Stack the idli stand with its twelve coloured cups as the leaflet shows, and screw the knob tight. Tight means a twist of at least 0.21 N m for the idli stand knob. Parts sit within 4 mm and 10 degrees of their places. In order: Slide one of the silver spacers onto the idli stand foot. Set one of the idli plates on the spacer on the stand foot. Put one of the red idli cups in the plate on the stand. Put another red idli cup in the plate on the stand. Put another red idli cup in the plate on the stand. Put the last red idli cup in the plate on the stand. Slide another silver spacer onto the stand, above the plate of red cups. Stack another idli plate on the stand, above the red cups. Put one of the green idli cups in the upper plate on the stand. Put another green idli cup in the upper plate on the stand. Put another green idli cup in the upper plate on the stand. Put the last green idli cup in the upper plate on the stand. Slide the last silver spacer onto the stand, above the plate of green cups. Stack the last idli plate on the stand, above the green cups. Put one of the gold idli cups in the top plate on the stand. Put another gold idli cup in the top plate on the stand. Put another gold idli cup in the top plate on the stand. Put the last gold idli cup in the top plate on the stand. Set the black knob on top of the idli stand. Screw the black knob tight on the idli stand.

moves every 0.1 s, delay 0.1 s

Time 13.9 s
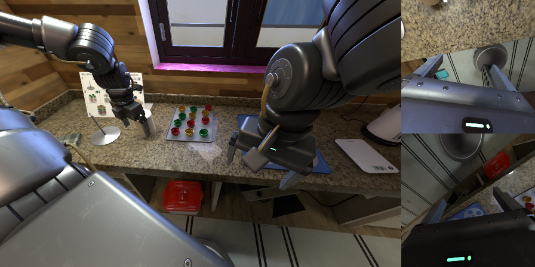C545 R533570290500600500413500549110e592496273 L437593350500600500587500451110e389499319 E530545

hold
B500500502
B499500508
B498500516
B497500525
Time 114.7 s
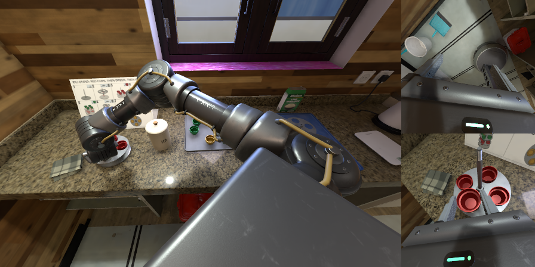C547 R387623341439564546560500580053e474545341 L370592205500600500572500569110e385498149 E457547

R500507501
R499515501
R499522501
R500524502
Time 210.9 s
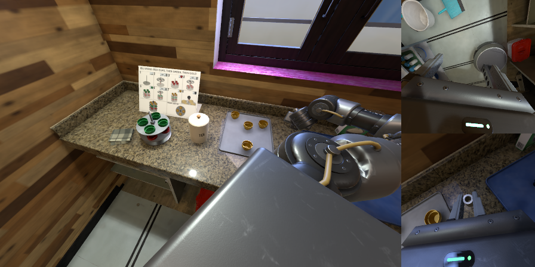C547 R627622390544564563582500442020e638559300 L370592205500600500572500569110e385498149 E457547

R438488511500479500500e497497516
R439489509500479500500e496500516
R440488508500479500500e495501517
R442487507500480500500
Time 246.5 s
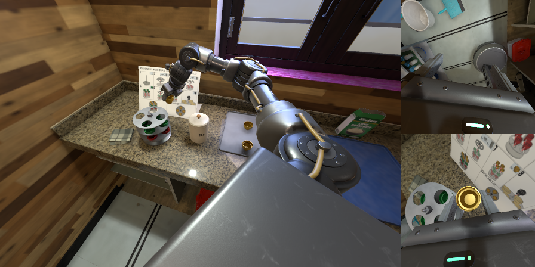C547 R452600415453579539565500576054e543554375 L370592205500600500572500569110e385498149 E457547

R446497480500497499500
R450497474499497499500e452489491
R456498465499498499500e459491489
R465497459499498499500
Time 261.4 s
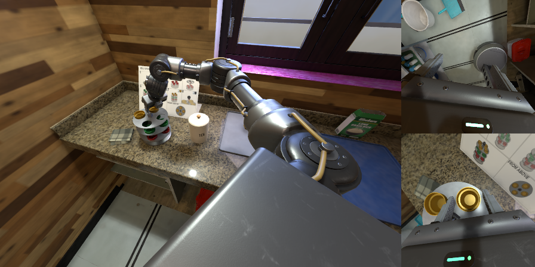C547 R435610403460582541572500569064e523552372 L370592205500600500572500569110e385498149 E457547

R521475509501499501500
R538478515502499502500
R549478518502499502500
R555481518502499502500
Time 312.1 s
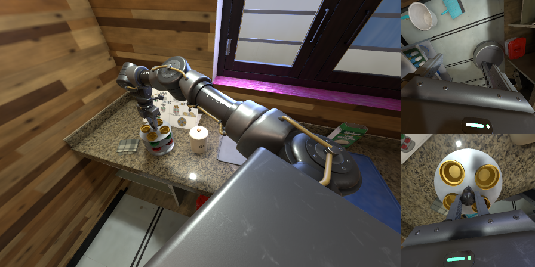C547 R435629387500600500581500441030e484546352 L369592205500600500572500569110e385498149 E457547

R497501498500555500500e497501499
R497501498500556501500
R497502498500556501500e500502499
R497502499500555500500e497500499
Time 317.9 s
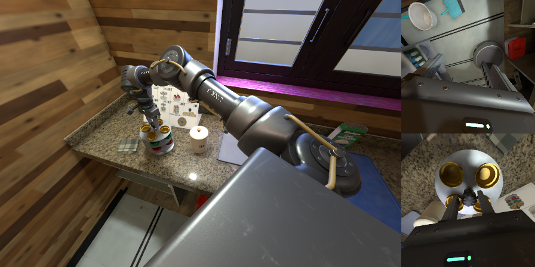C547 R436628387501600500417500556043e486539353 L370592205500600500572500569110e385498149 E457547

R500500500500500500460
R501500499500500500469
hold
hold
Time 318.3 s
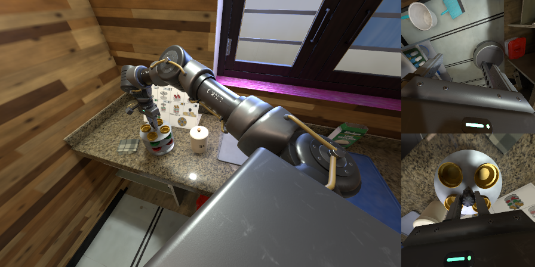C547 R436628387500600500417500556030e486539353 L370592205500600500572500569110e386498149 E457547

hold
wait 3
R502500499500514500500
R502500499500529500500
R502501499500544500500
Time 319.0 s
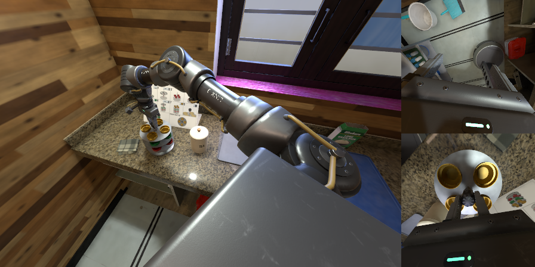C547 R435628387500600500425500566030e486540352 L370592205500600500572500569110e386498149 E457547

R502501499500553500500
R502501498500558500500
R503501498500559500500
R502501498500559500500e500506501
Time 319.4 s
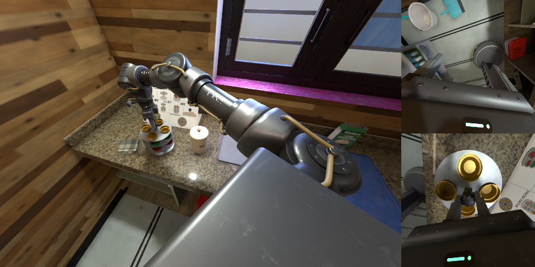C547 R436629387500600500489500599030e485544352 L370592205500600500572500569110e386498149 E457547

R501501498500558500500e500503501
R501501497500559500500e502500500
R500501497500559500500e501501501
R500501497500559500500e501501502
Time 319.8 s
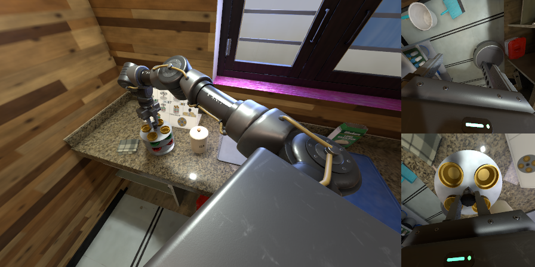C547 R436629387500600500566500576030e485546352 L370592205500600500572500569110e385498149 E457547

R500501497500558500500e501501500
R499501496500559500500e501501500 L500500498
R498501496500558500500e500501500
R498501497500559500500e499500499
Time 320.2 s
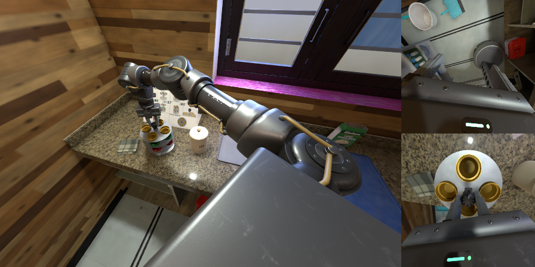C547 R436629387500600500600500503030e485546353 L370592204500600500572500569110e385498149 E457547

R498501497500558500500e499500499
R498500497500559500500e500499501
R497500497500559500500e499499500
R497500497500559500500e499499500
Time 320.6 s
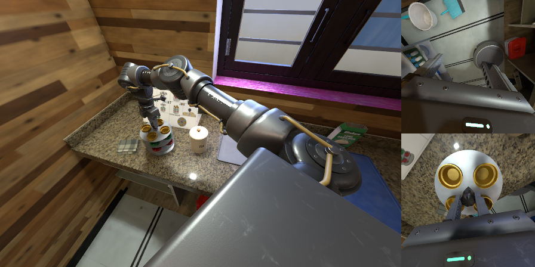C547 R436629388500600501570500428030e485546353 L370592204500600500572500569110e385498149 E457547

R497500497500558501500
R497501497500559501500e499502499
R497501498500559501500e498500499 Le498498501
R498501498500559500500e499497500 L499501500
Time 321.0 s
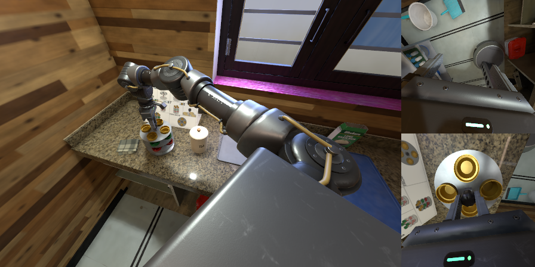C547 R436630387500600500495501400030e485548353 L370593204500600500572500569110e385499149 E457547

R498501499500559500500
R498501499500558500500e499500500
R498500499501557500500 L500500500
R498500499501551500500e499501499
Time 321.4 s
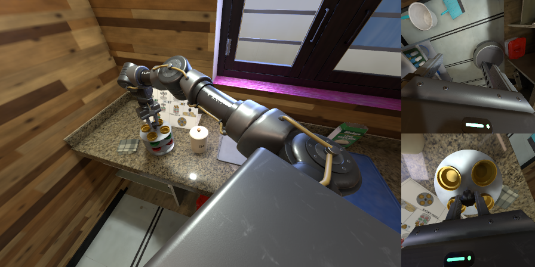C547 R436629387501600500423501436030e485546353 L369591205500600500572500569110e385498149 E457547

R498500499500543500500
R499500499500526500500
R499500499501511500500
hold
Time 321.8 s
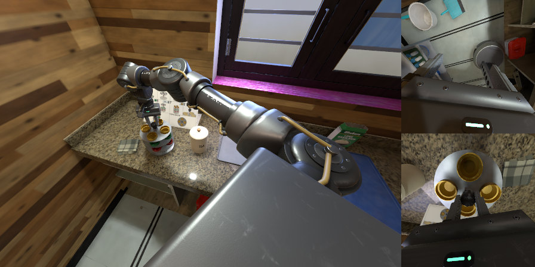C547 R436629387501600500402501481030e484547352 L370592205500600500572500569110e385498149 E457547

R499500499500500500500
hold
hold
hold
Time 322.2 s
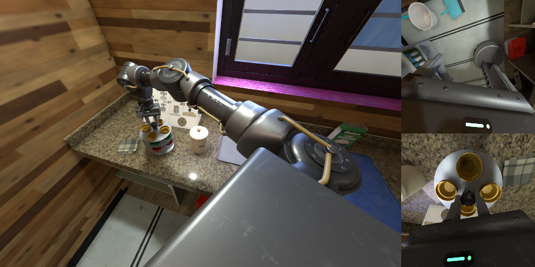C547 R436629387501600500402501482030e485547352 L370592205500600500572500569110e385498149 E457547

R499500499500500500514
R499500499500500500513
hold
hold
R500500500
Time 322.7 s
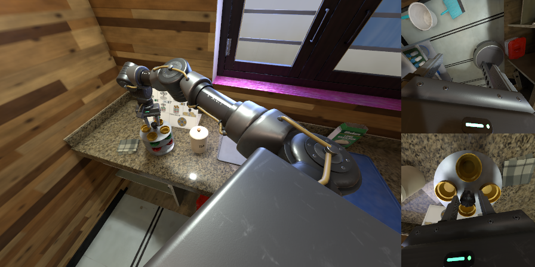C547 R436629387501600500402501481043e485547352 L370592205500600500572500569110e385498149 E457547

hold
hold
hold
hold
R500500500500486500500
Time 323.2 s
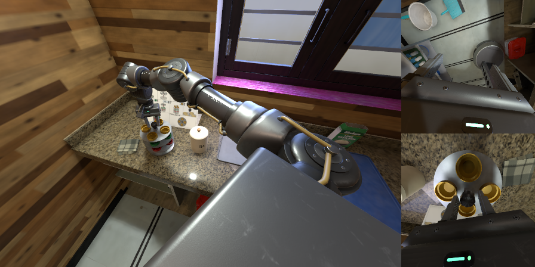C547 R436629387501600500402501481043e485548352 L370592205500600500572500569110e385498149 E457547

R500500500500471500500
R501499500500456500500
R501499500500447500500
R501500500500443500500e504485501
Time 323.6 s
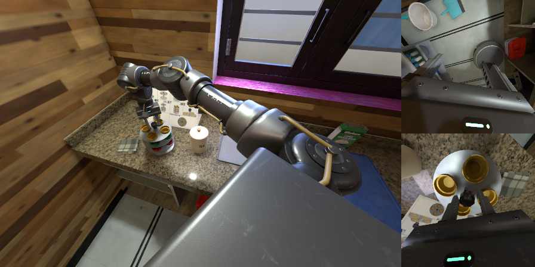C547 R436629387500600501415501448043e485546353 L370592205500600500572500569110e385498149 E457547

R500500500500443500500e502489500
R501499499500443500500e501496499
R500499500500442500500
R500500501500442500500e500499500
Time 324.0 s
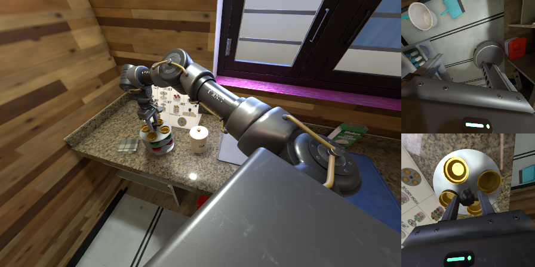C547 R436629387500600501479501402043e486542353 L370592205500600500572500569110e385498149 E457547

R500500500500442500500e499502499
R500500500500442500500
R501501500500442500500e501501501
R501500500500442500500e500503500
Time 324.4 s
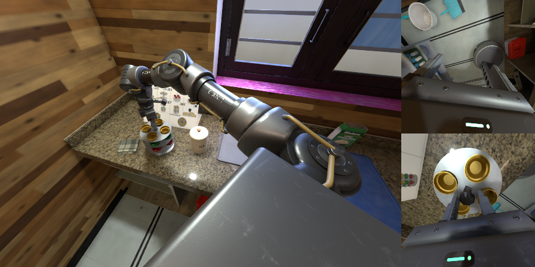C547 R436629387500600500558500419043e487542353 L370592205500600500572500569110e385498149 E457547

R501500500500442500500
R500499501500442500500e499498499
R500500500500442500500e498501498
R500500499500442500500e499502499
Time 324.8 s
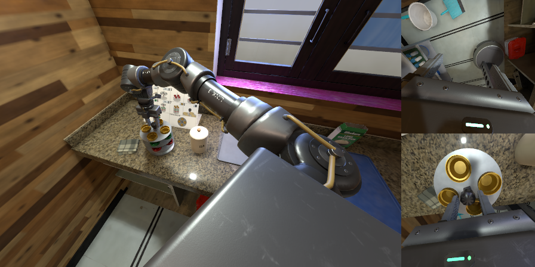C547 R436629387500600500599500488043e487541353 L370592205500600500572500569110e385498149 E457547

R500500500500441500500e499502500
R500500500500442500500e499502500
R500500500500443500500e500500501
R501500500500442500500e500497499
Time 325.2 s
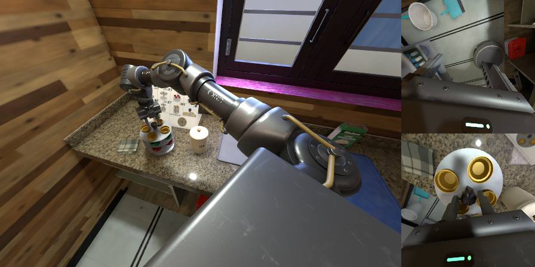C547 R436629387500600499576500565043e486542353 L370592205500600500572500569110e385498149 E457547

R501499500500442500500e500497499
R500499499500443500500e500500500
R500500500500442500500e499501499
R501500500500441500500e501501501
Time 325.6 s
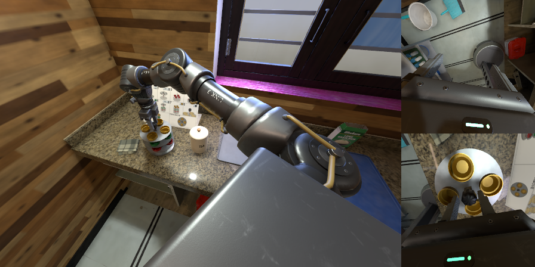C547 R436629387500600500505500600043e486541353 L370592205500600500572500569110e385498149 E457547

R501500500500443500500e502500502
R501500500500449500500
R500500500500458500500
R500499499500475500500
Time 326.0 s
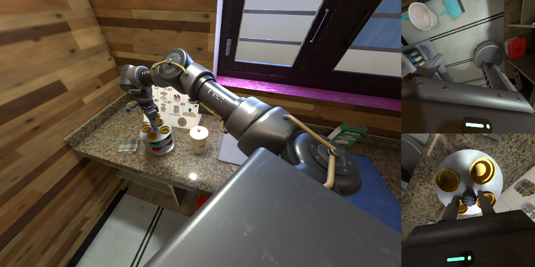C547 R436629387501600500432500573043e487541353 L370592205500600500572500569110e385498149 E457547

hold
R500500500
hold
hold
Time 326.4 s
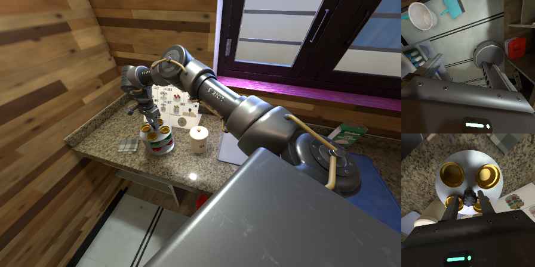C547 R436629387501600500417500556043e487540353 L370592205500600500572500569110e385498149 E457547

R500500500500500500460
R500499500500500500460
R500499500500500500460
R501500500500500500470
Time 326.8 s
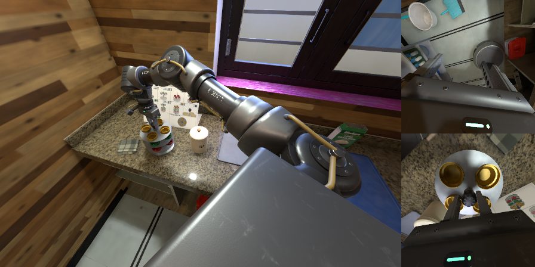C547 R436629387500600500417500556030e487540353 L370592205500600500572500569110e385498149 E457547

R501500500500500500500
hold
hold
hold
R501500500500514500500
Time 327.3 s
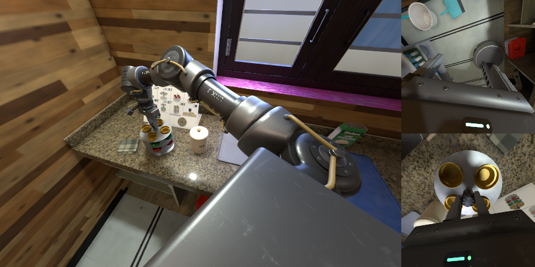C547 R436629387501600500417500556030e487540353 L370592205500600500572500569110e385498149 E457547

R500500500500529500500
R500500500500544500500
R500500500500552500500
R501500500500558500500
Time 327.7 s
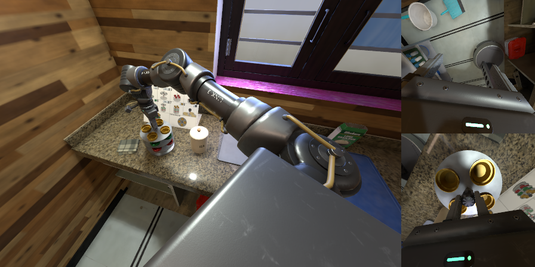C547 R436629387501600500442500581030e486542353 L370592205500600500572500569110e385498149 E457547

R501500500500559500500
R501500500500558500500e499504500
R502500500500557500500
R502500500500558500500e501500502
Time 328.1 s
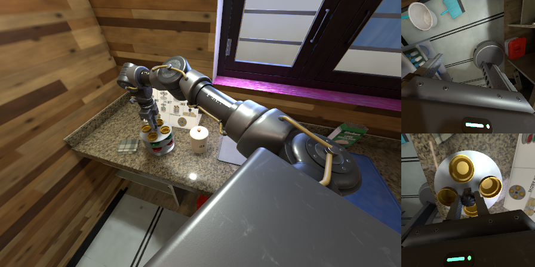C547 R436629387500600500520500598030e485546352 L370592205500600500572500569110e386498149 E457547

R501500499500559500500e502498502
R501500499501558500500
R501501499501557500500e501503501
R501500499500558500500e502498502
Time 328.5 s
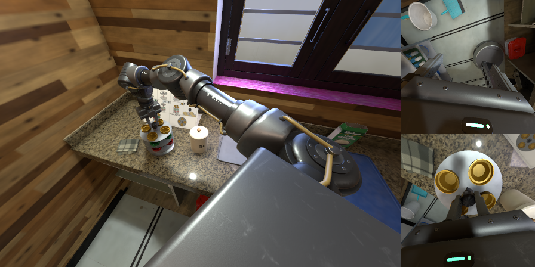C547 R436629387500600500586500552030e485546352 L370592205500600500572500569110e385498149 E457547

R501500499500558500500e502497502
R500500499500557500500e501499501
R500500499500559500500
R500500499500558500500e500501501
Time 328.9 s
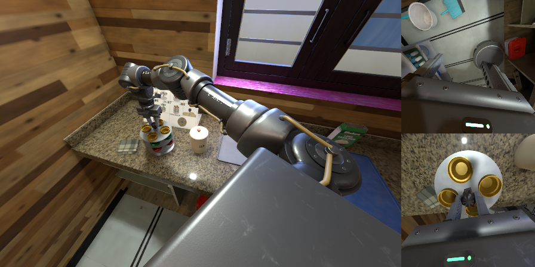C547 R436629388500600500596500472030e486546353 L370592205500600500572500569110e385498149 E457547

R500500499500558500500e502497502
R500501498501557500500e503498502
R500501498501558500500e502501501
R500500499500558500500e501499501
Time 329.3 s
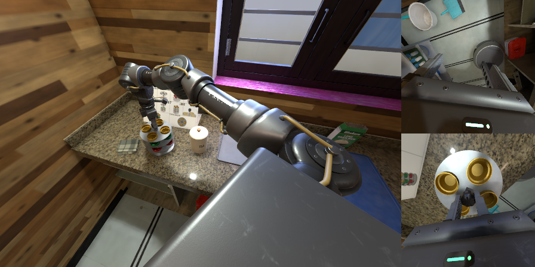C547 R436629388500600500544500410030e486546354 L370592205500600500572500569110e385498149 E457547

R500500499500558500500e500500499
R499500499500558500500e499501500
R499501499500558500500e500499501
R499501499501559500500
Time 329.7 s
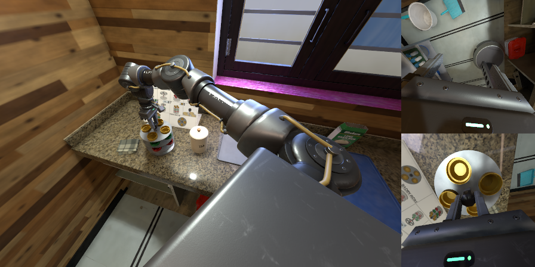C547 R437629387500600500465500406030e486546354 L370592205500600500572500569110e385498149 E457547

R499501499501557500500e500501500
R499501500500551500500
R499501500500542500500
R500501500500526500500
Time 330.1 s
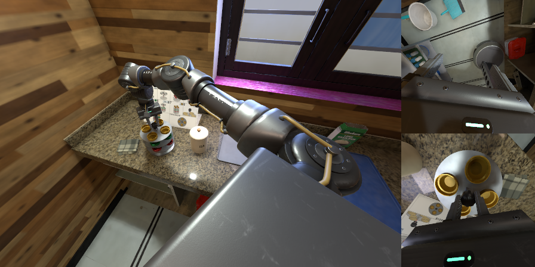C547 R436629387500600500409500460030e486547353 L369592205500600500572500569110e385498149 E457547

hold
hold
hold
R500501500500500500514
hold
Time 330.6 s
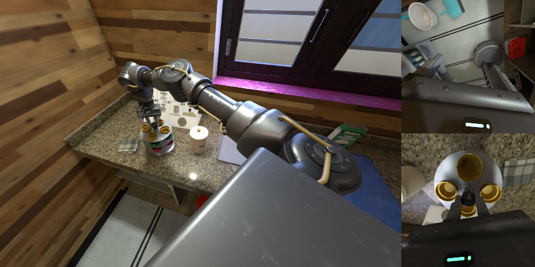C547 R436629387500600500402500482030e486548353 L370592205500600500572500569110e385498149 E457547

hold
hold
hold
hold
hold
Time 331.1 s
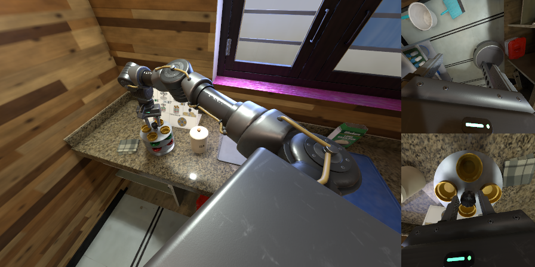C547 R436630387500600500402500482044e486548353 L370592205500600500572500569110e385498149 E457547

hold
R500500501500486500500e501494501
R500500501500471500500
R500499500500456500500
R500499500500448500500
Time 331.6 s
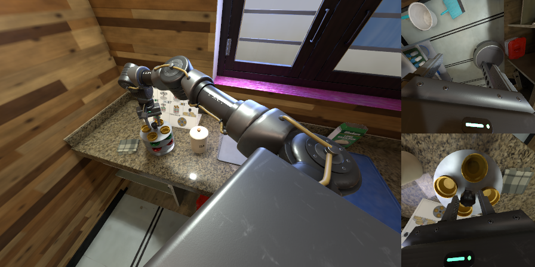C547 R436630387500600500410500456044e486546353 L370592205500600500572500569110e385498149 E457547

R500500500500444500500
R500500500500442500500
R501500500500442500500e503493502
R500499500500443500500e501498501
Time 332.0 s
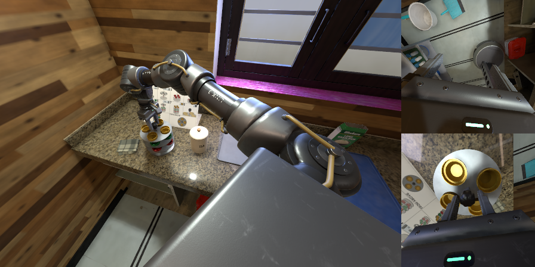C547 R436630387500600500470500405044e487543353 L370592205500600500572500569110e385498149 E457547

R500500500500443500500e500500500
R500500499500442500500e500502500
R500499500500442500500
R500500500500442500500e500499500
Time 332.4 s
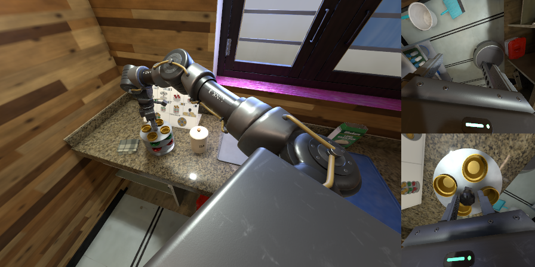C547 R436629387500600500549500413044e487542354 L370592205500600500572500569110e385498149 E457547

R500500500500442500500e499500499
R500500500500442500500e499502499
R500499500500442500500e499501499
R500500500500443500500e499501499
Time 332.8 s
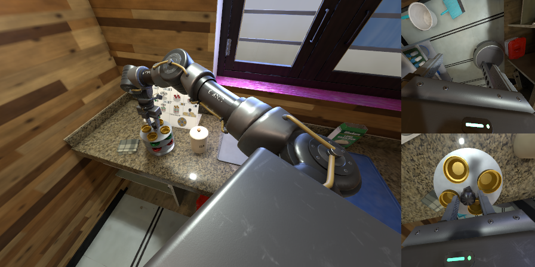C547 R436629387500600500597500478044e487542354 L370592205500600500572500569110e385498149 E457547

R501500500500442500500e501499501
R501500500500442500500e501499501
R501499500500442500500e501500501
R500499500500442500500e499500499
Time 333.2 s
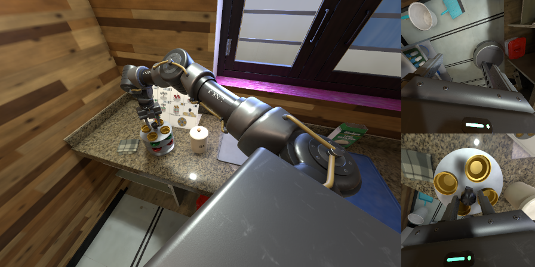C547 R436629387500600500582500557044e487542354 L370592205500600500572500569110e385498149 E457547

R500500500500442500500e500500500
R499500500500442500500e499499499
R500500500500442500500e500500500
R500499500500443500500e500499500
